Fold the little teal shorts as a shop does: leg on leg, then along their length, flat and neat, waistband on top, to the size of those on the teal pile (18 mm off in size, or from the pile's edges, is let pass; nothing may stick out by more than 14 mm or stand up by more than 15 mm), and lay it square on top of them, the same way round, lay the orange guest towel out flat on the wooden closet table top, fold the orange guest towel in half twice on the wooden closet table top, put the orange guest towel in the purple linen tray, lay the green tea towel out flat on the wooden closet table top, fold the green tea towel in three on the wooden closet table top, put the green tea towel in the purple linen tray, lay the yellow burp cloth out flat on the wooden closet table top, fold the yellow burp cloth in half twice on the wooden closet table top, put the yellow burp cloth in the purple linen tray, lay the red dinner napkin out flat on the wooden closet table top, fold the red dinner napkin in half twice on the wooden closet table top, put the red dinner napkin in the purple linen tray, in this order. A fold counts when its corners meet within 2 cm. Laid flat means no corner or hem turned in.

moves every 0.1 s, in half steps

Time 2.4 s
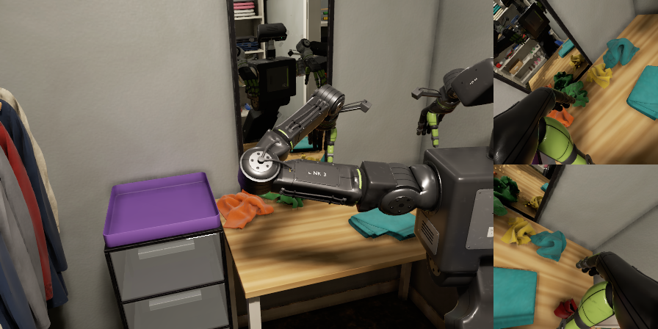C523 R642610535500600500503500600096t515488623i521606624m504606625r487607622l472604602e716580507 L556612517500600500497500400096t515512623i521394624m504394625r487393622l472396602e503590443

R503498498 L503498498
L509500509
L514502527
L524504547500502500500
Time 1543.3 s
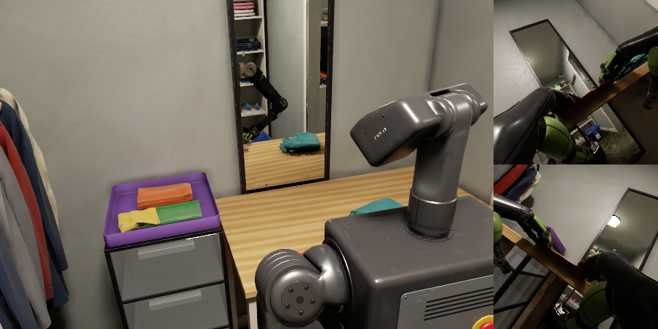C523 R557703474443555561462416540077t515505625i521596626m504596625r488593622l472595607e660667415 L528703467524553581485585449072t515492626i521405625m504405625r487407622l473410609e510682344

R499502498i500500499l500503499 L498504501500500500500i500498500m500498500l499493497
L498500501
Rt500499500 Li500501500
Li500502500
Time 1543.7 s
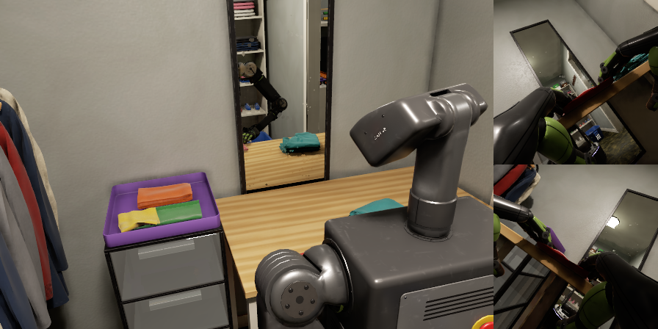C523 R557703474443555561463416540085t515497624i521597625m504597625r487597622l472597606e660667415 L528703467524553581485585449085t515502625i521402625m504403625r487403622l473406607e511682344

Rt500503500i500495500m500496500r500497500l500498501 Lt500497500i500505500m500504500r500503500l499499500
R498496501t500507501i500495501m500498500r500493500l501495502 L500496503t501492501i500505501m500503500r500505500l499501501
R497494502501500502500t500505500i500493501m500495500r500496500l500496502 L501494504t500496500i500506500m500505500r500503500l500505502
R495492504t500505500i500492501m500495500r500495500l500496502 L501490504t500497499i500506500m500505500r500504500
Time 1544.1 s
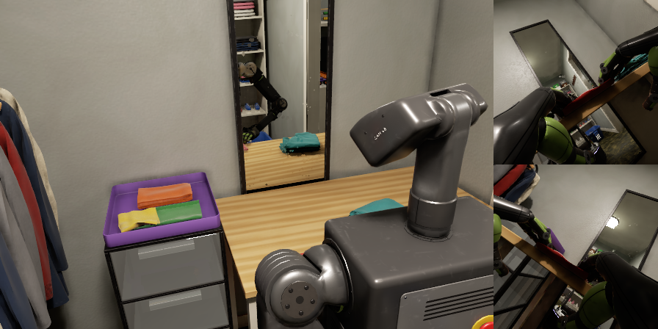C523 R556702474442554561463416540076t515503625i521593625m504594625r488592622l472593608e660667415 L528702467524553581485585449076t515497625i521407625m504406625r487407622l473409609e510682344

R494488505t500509500i500488500m500489500r500490500l500492502 L504488505t500493499i500510500m500510500r500510500l500505501
R492486506t500510500i500488500m500488500r500490500l500490501 L502486506t500490500i500512500m500512500r500511500l500504500
R494488505503500500500t500503500i500499500m500499500r500496500l500497500 L502486506i500506500m500503500r500506500l499503500
R495488504t500509499i500496500m500499500r500497500l500498500 L502486506t500497500i500504500m500503500r500503500l500503500
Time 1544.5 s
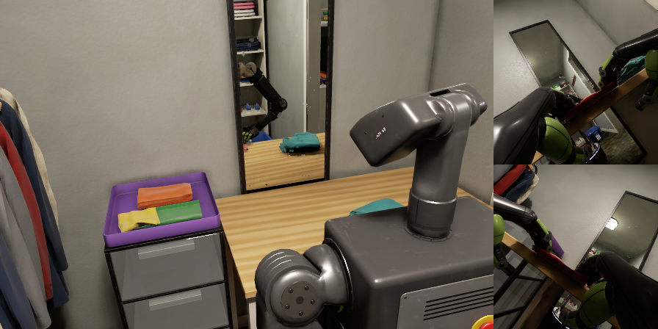C523 R555700475442553562463415539059t515511625i521585626m504586625r488583622l472585609e659667416 L528700469524553581485585449057t515488625i521417625m504416625r487417622l473414609e509682345

R495488504t500508500i500490500m500490500r500490500l500491500 L502486506t500492500i500511500m500511500r500510500l500510500
R495486504t500511500r500488500l500488500 L501486504t500490500i500512500r500512500l500511500
R495488504t500510500i500488500m500488500r500488500l500489500 L502488503t500490500i500512500m500512500r500512500l500510500
R495488504t500509500i500490500m500488500r500494500l500496500e499504496 L504488505t500490500i500505500m500505500
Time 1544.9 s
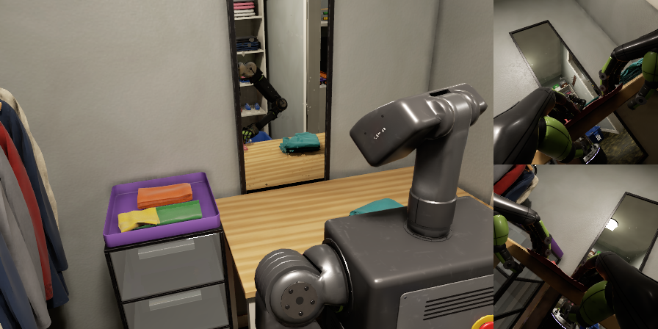C523 R554697476442553562463415539034t515523624i521572626m504573625r488570622l472573609e659667416 L529697470524553581485585449034t515478625i521429625m504429625r487430622l473427609e507682345

R495488504t500502500i500497500m500499500l500497500 L501488504t500490500i500509500m500510500r500506500l500509500
R496488501t500501500i500495500m500496500r500495500l500495500 L500486503t500491500i500505500m500505500r500506500l500504500
R497484500t500509500i500494500m500495500r500494500l500489500 L503486500t500496500i500505500m500506500r500506500l500505500
R497484500m500488500r500494500l500495500 L503486500t500496500i500505500m500505500r500506499l500505500
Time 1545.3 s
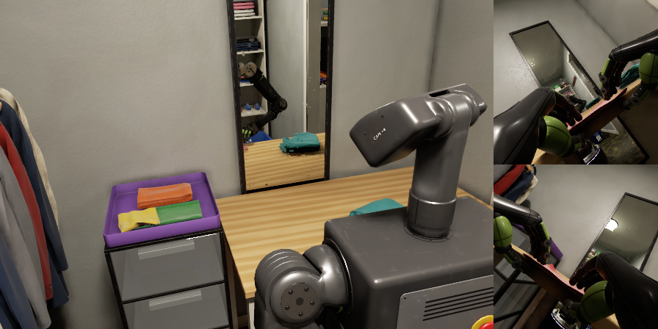C523 R553695476442553562463415539020t515530625i521564626m504566626r488564622l472565610e659667416 L530695470524553581485585449018t515469625i521436625m504436625r487437622l473433610e505682346

R499484498t500504500i500494500m500495500r500494500l500494500 L502484499t500496500i500505500m500505500r500506499
R499484498t500504500i500494500m500494500r500494500l500495500 L500484500t500495500i500505500m500505500r500506500l500506500
R499488498t500504500i500494500m500495500r500495500 L502488499t500495500i500505500m500505500l500505500
R497492500 Lt500492498i500505499m500503499r500505500l500507500
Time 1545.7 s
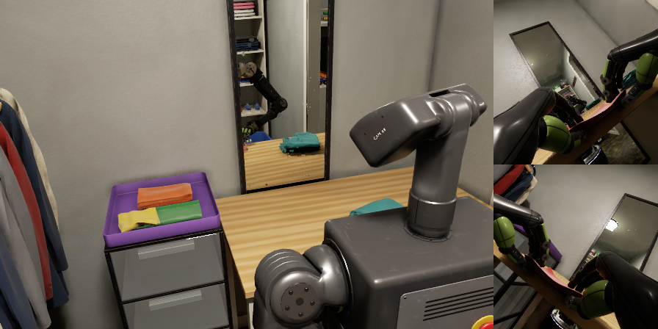C523 R553692476442553562463415539007t515536625i521557626m504558626r488557622l472559610e660667415 L530692470524553581485585449006t515464625i521442626m504442626r487443622l473440610e502682346

Rt500503499i500496499m500498499r500494500l500494500 Lt501481493i500510497m500506498r500505500l500506500
Rt500510497i500493498m500497499r500493500l500493500 Lt502477490i499512495m500507497r500505500l500505500
Lt502477490i499513495
R500498500t500507498i500496499 L498498501t503475488i499514494m501506497
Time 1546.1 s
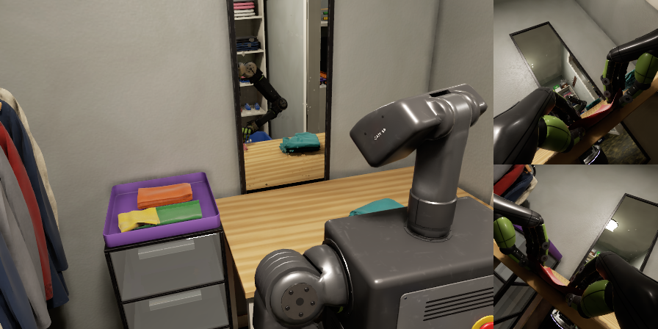C523 R553692476442553562463415539003t516537624i521555625m504556625r487551622l472552610e660667415 L530692470524553581485585449000t515459623i520444625m504445625r487447622l473446610e502682346

Rt500507498 Lt503474487i499516494m501507497l500501500
R500498500i499495498 L498496501t503473486i499516493
R498496501 L498496501t503472486i500517493
R498490504t500508498 L497492502m500508497r501502499l500501500
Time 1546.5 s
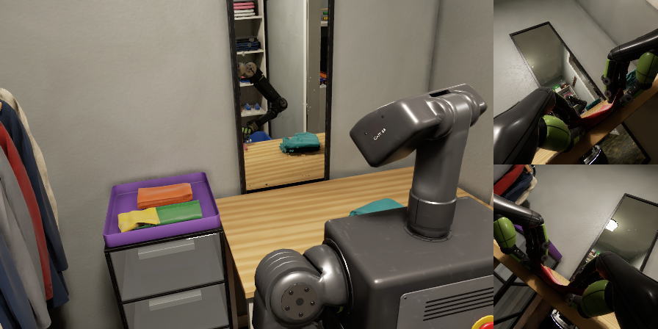C523 R553691476442553562463415539003t516537624i520555625m504555625r487551622l472552609e660667415 L530692471524553581485585449000t516459623i522444625m504445625r487447623l473447610e501682346

R496484505 L498486504t504471485i499518492m500508496
R498480507 L498480507t503470484i497518492m500509496r501503499
R498476507m500498499r500499499l500499500 L497476510t503469484i498519492r500503499l500501500
R499478508 L497476510
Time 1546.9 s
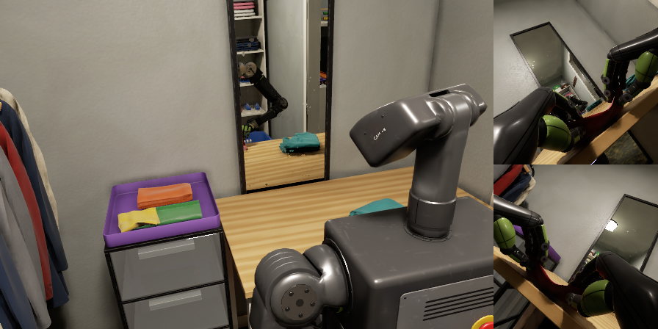C523 R553687478442553562464415539002t515538624i520556625m504556625r487550622l472552610e660666416 L529687472524553581485585449000t517459623i523444626m504446625r487448622l473448610e497681348

R498482507 L496482505
R498488504r500499500 L498490501t503469483i496520491m501509495r500503499
L500494500
Ll500501500
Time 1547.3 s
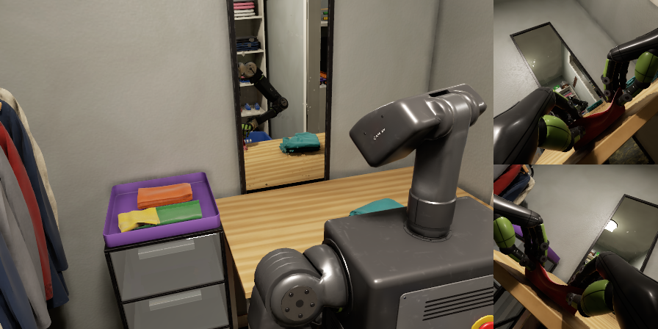C523 R552685479442553562463415539002t515538624i520556625m504556625r487550622l472551609e660666417 L529686473524553581485585449000t518459623i524444626m504446625r487449622l473448610e494681349

hold
Lm500509496
Lr502506498
R498500501 L500500500
R498502501 L498500501t502468483
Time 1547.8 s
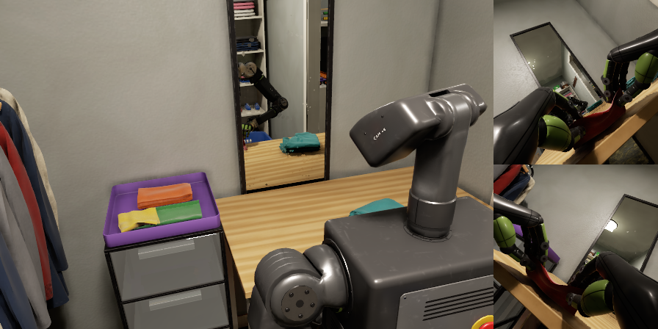C523 R552686479442553562463415539002t515538624i520556625m504556625r487549622l472551609e660666417 L529686473524553581485585449000t518459624i524444626m503447625r488452621l473449610e494681350

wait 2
L500498500
hold
R500496500498500501500 L500496500
R498492501 L498492501497500500500
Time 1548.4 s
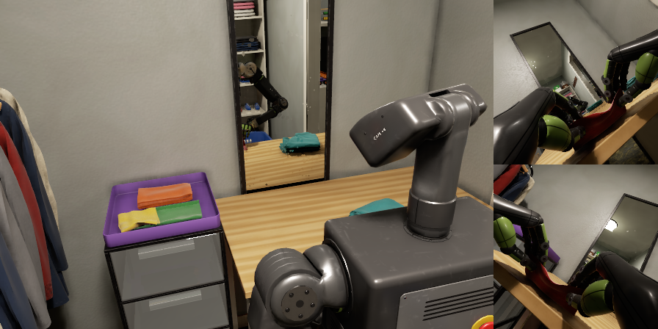C523 R552685479442553561464415539002t515538624i520556625m504556625r487549622l472551609e660666417 L529685473524553581485585449000t518459624i524444626m503447625r488452621l473449610e493681350

R498486504496500498500 L497484502
R498480507493500498500 L496480505494500499500
R499476508493500498500 L498478507493500498500
R499474508493500498500 L496474508493500498500
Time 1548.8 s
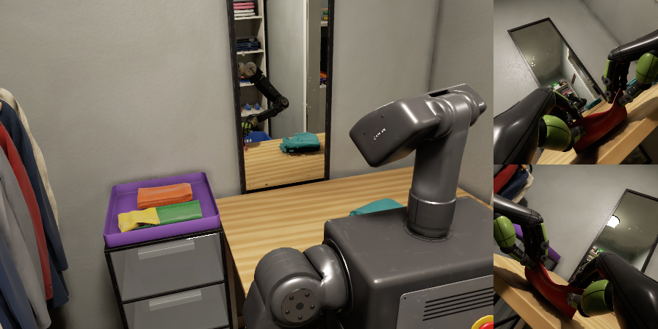C523 R552682480443557559463418543002t515538624i520556625m504556625r487549622l472551609e661665419 L528681475525556579486583445000t518459624i524444626m503447625r488452621l473449610e484679354

R500476510492500499500 L496474508492500499500
R500476510492500499500 L495474511490500497500e430468544
R499474513489500498500 L492474513488500497500e432464550
R499472516488500497500 L492474516488500497500e439464552
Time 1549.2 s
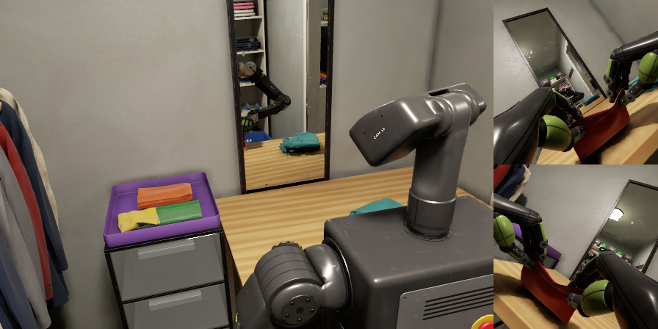C523 R552677483443562554462422549002t515538624i520556625m504556625r487549622l472551609e662661424 L527676477526562574488578439000t518459624i524444626m503447625r488452621l473449610e470673363

R497472517488500497500 L493472518486502498500e447464553
R496472518488500497500 L493472520486502498500e456462552
R497472520485500496500 L495472521486500498500e462462553
R497472522485500496500t501509497i500493498m500497499 L495472521485500496500
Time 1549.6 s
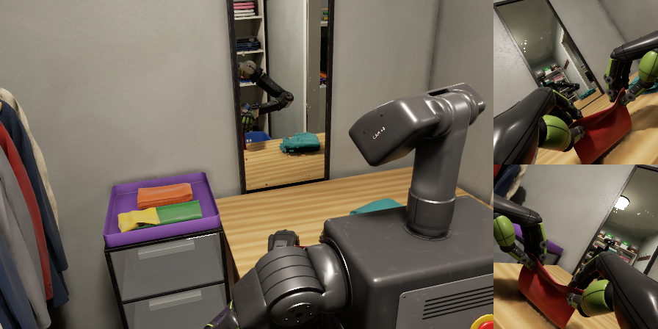C523 R551671487445569547460428557002t515538624i520555625m504556625r487549622l472551609e662654432 L526671482528569567489572431000t518459624i524444626m503447625r488452621l473449610e460665374

R495472524485502496500t501511496i500492498 L495474524485500496500
R493472525482502496500t501509497i500493498 L493474525483500497500
R493472528482500496500t501511496i500492497 L493474525482500496500
R494474529482500496500t501513496i499491497m501496499 L492472526482502496500
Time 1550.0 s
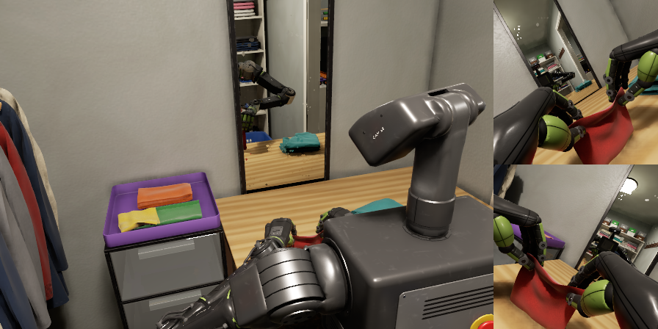C523 R549666493447576539458437566002t516538624i521555626m504555625r487549622l472551609e660646441 L525667487530576558491562422000t518459624i524444626m503447625r488452621l473449610e455657385

R493474528482500496500t501511496i499492497 L491474529482502496500
R492472526482500496500t501513495m501496498 L492472530482500496500
R493472528482502496500t501515495i500490497m500495498r500499500l500499500 L494472529482500496500
R496474528482502496500t501513496i500491497m500496498 L494472529482502496500
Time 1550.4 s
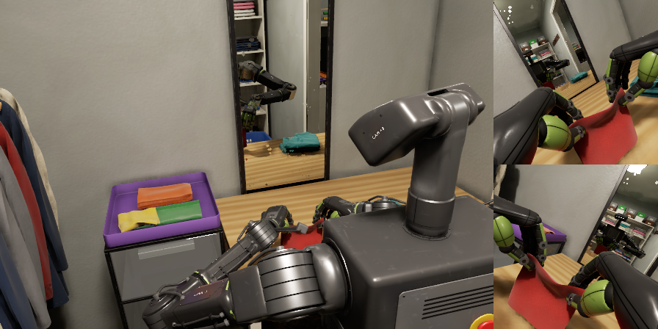C523 R548661499450582528457448574001t516538624i521555626m504555626r487549622l472551610e657637449 L523662493533582547493552415000t518459624i524444626m503447625r488452621l473449610e452648395

R497474530482500496500t501512496i500492497 L494474529482502496500
R495474531482500496500t500509498i499494498m500497499 L495472531482502496500
R495470531482502496500t500510497i499493498 L494470532483502497500
R495468531482502496500t500509497i499494498e480446527 L492466533483502497500
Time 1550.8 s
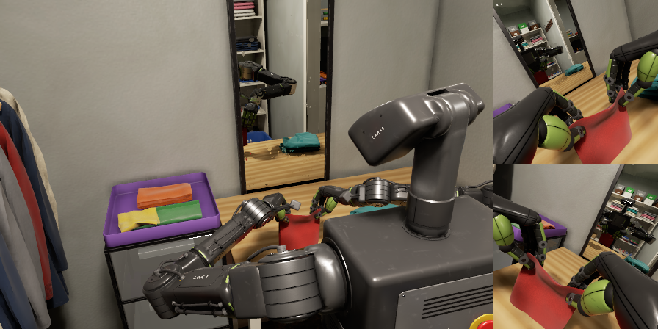C523 R546656506453587517456460580002t515538625i521555626m504555626r487548622l472550609e654627455 L522656500536586535492540409000t518458623i524444626m503447625r488452621l473449610e452639404

R494466532482502496500t500510496i499492497m500496498r500499500l500499500 L492464533480502497500
R492462533482502496500 L495460534482502496500
R494458532482504496500t501510497 L496456535482502496500
R494452532482504496500t501512497 L494456536483502497500
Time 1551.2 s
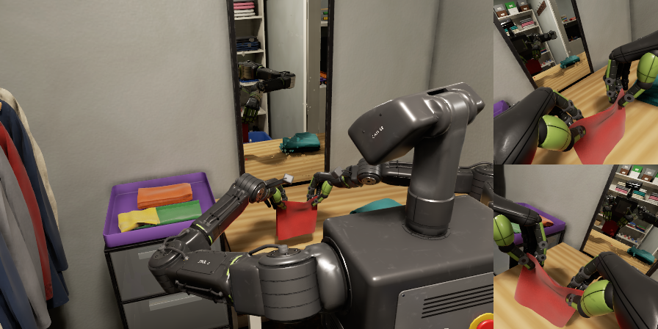C523 R545649513456590506457473586002t515537625i521554626m504554625r487547622l472549609e649616460 L521648508539589522492527404000t518458623i524444626m503447625r488452621l473449610e454630413

R494454532483502497500t501510497i500494498 L493456535483502497500
R493458535483502497500 L493458535483502497500
R492458536483502497500 L491458539483502497500
R491456539483502497500 L490458540486502498500
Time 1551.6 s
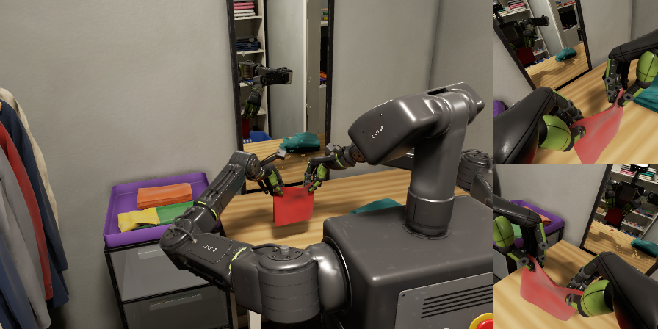C523 R543640520458590495457485589002t515537625i521554626m504554625r487547622l472549609e642609463 L519640516541591509490515402000t518458623i524444626m503447625r488452621l473449610e459623422

R493458538486502498500 L490458540486500498500
R494462536486504498500 L491460539486500498500
R495466531486504498500 L494464532486502498500
R496474525489502498500 L495474524489502498500
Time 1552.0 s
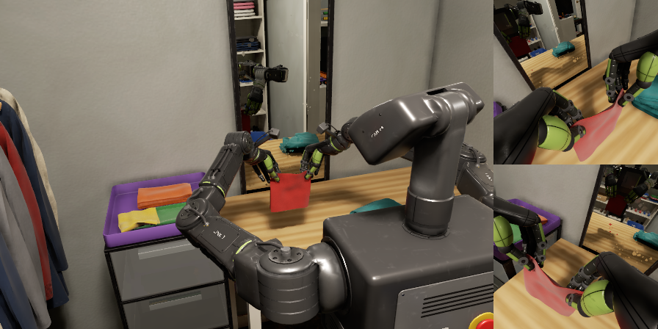C523 R542633528459590485459496591002t515537625i521554626m504554625r487547622l472549609e632604465 L517632523543590499489504401000t518458623i524444626m503447625r488452621l473449610e468615430

R497480520493502498500 L494480519493502500500
R497482517 L495482516496500501500
R497484512497500500500 L497484512497500500500
R499486508 L497488510497500500500
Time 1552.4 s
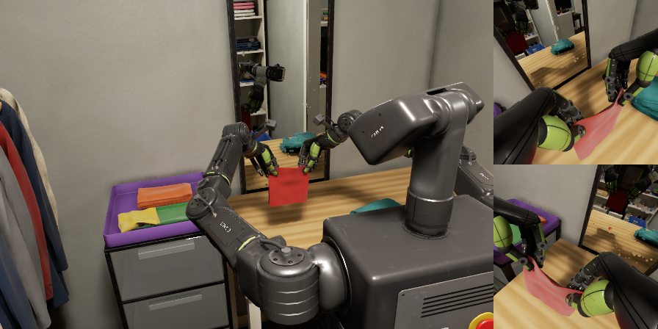C523 R541629532460590482459500591002t515537625i521554626m504554625r487547622l472549609e626602466 L516629527544590495488500401000t518458623i524444626m503447625r488452621l473449610e474610434

R499490506497502500500 L499490508
R502492503
L500496500500500500500
hold
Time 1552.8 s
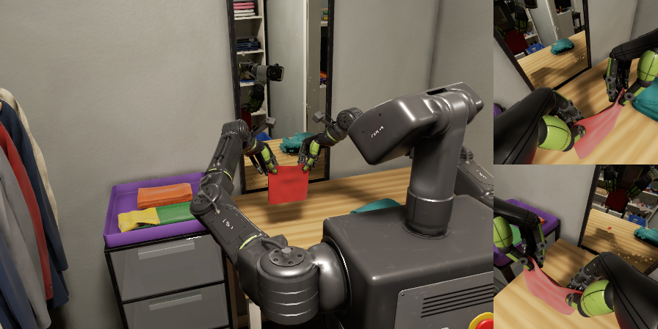C523 R541628533459590482460501592002t515537625i521554626m504554625r487547622l472549609e624601466 L516628528544590494488500401000t518458623i524444626m503447625r488452621l473449610e476608436

hold
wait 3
R502498496 L501496494
L500496493
R502496496
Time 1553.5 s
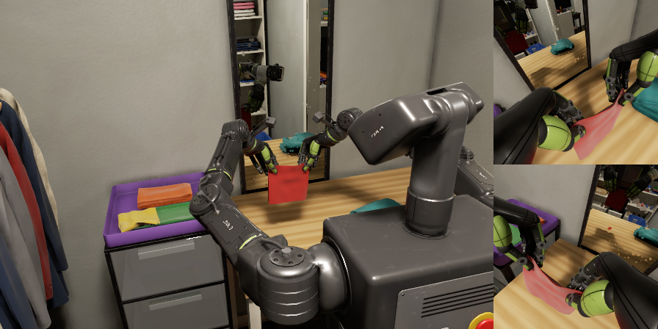C523 R541628532459590482460501592002t515537625i521554626m504554625r487547622l472549609e625601466 L516628528544590495488500401000t518458623i524444626m503447625r488452621l473449610e476608436

hold
hold
L500498497
hold
hold
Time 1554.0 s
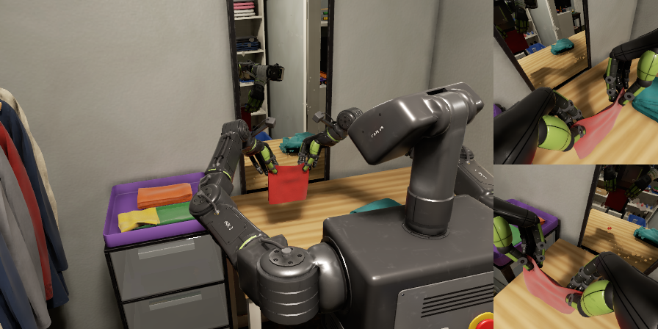C523 R541628532459590482460501592002t515537625i521554626m504554625r487547622l472549609e625601466 L516628528544590495488500401000t518458623i524444626m503447625r488452621l473449610e475608436

hold
hold
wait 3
B503505501
B509513502
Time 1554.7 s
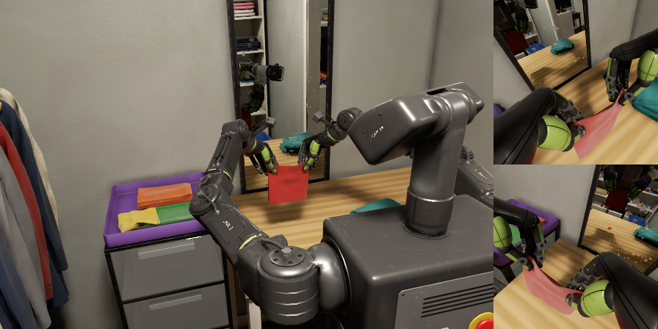C523 R541628532459590482460500592002t515537625i521554626m504554625r487547622l472549609e624601467 L516628528544590495488500401000t518458623i524444626m503447625r488452621l473449610e475608436

B515522503
B520530504
B524538505
B528545505
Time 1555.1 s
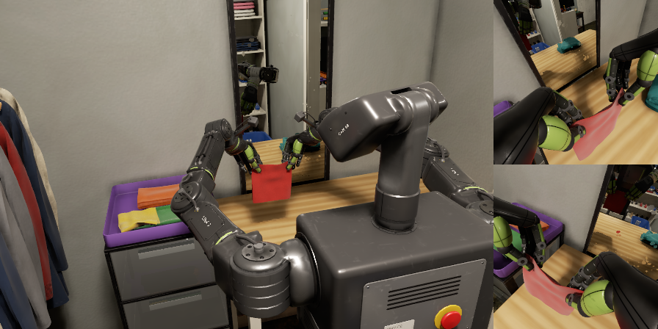C523 R525629538460590481459501591002t515537625i521554626m504554625r487547622l472549609e608601473 L500628533544590495490500401000t518458623i524444626m503447625r488452621l473449610e461608440

B532550506
B535553507
R500498497 B536556508
B537558508
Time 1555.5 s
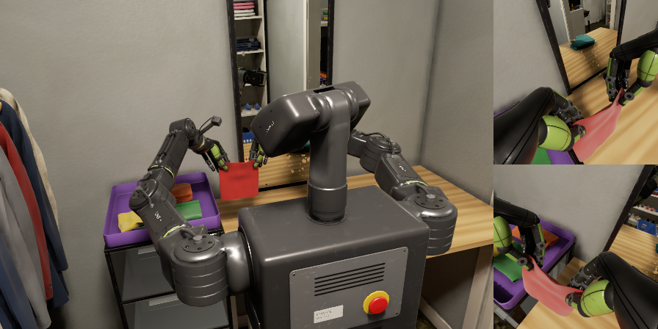C523 R496628546460590481457500590002t515537625i521554626m504554625r487547622l472549609e582601483 L471628541544590496492500400000t518458623i524444626m503447625r488452621l473449610e434608447

B537558508
B536556507
B534553507
Rt501511497i499493498 B532549506
